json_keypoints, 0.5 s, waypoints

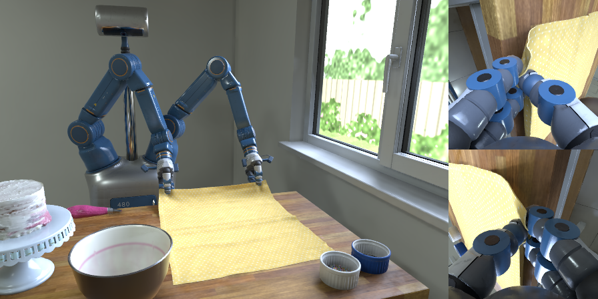R 330 126 53, 68 0 -74, -74 0 -68, 0, tips 0 -6 117, 17 9 120, -17 10 120. L 325 485 52, 68 0 -73, 73 0 68, 0, tips 0 6 116, 16 -9 120, -17 -7 119. Camera 1453 34 469, -94 26 -23, 26 96 1
{"right": {"points": [248.6, 125.7, 141.0, 337.1, 126.1, 59.3, 322.4, 126.1, 45.8], "thumb": [0.0, -5.6, 116.7], "index": [16.5, 9.0, 120.0], "middle": [-16.8, 9.7, 120.3]}, "left": {"points": [243.2, 484.5, 140.4, 332.0, 484.7, 59.1, 317.3, 484.7, 45.5], "thumb": [0.0, 5.5, 116.3], "index": [16.4, -9.3, 120.1], "middle": [-17.1, -7.2, 119.2]}}

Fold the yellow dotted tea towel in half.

{"right": {"points": [257.9, 126.5, 202.1, 337.4, 127.3, 111.7, 321.2, 127.3, 99.7], "thumb": [0.0, 0.4, 113.3], "index": [15.1, 4.6, 117.9], "middle": [-15.6, 4.6, 118.3]}, "left": {"points": [252.7, 483.3, 201.9, 332.5, 483.3, 111.7, 316.4, 483.2, 99.7], "thumb": [0.0, 0.2, 113.2], "index": [15.4, -5.0, 118.4], "middle": [-15.2, -5.7, 118.2]}}
